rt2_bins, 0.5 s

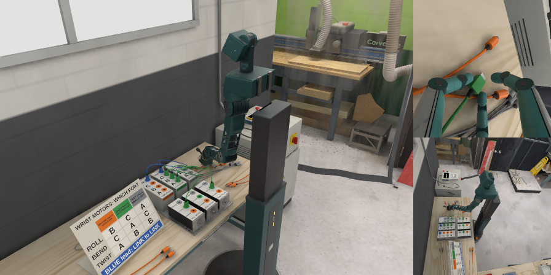R 457 -275 26, 14 -70 -69, -78 -51 36, 38, tips 0 -28 152, 24 14 152, -24 14 152. Base. Camera -713 1184 1252, 56 -67 -48, -78 -63 -2

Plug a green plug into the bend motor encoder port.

0 126 135 128 128 128 128 186 128 128 128 128 128 128 127 128 128 128 128 128
